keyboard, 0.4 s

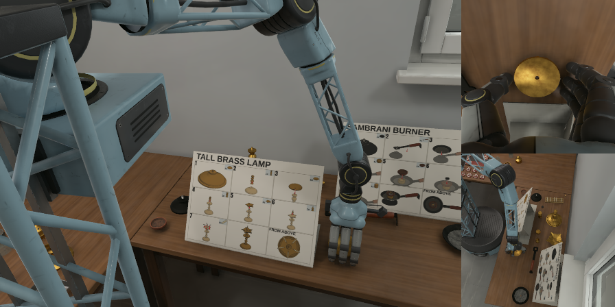R 293 783 751, 0 100 -1, -33 -1 -95, 100, tips 0 -63 176, 30 61 178, 0 61 178, -30 61 178. Camera 805, -4 50 86, 100 7 0

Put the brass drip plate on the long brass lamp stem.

> x23 thumb 0 5 0 index 0 -7 0 middle 0 -8 0 ring 0 -7 0
